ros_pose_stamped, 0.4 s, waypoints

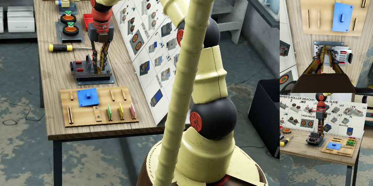R 702 -45 80, 1 0 -100, 24 97 0, 15. Base. Camera -655 734 1113, 65 -48 -60, -53 -84 10
pose: {position: {x: 0.7018, y: -0.0449, z: 0.0797}, orientation: {x: 0.123, y: 0.992, z: 0.002, w: 0.004}}
gripper: {position: 0.0146}
base: {forward: 0.0000, left: 0.0000, turn_left: 0.000}

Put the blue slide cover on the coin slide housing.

pose: {position: {x: 0.6962, y: -0.0477, z: 0.1176}, orientation: {x: 0.132, y: 0.991, z: 0.002, w: 0.001}}
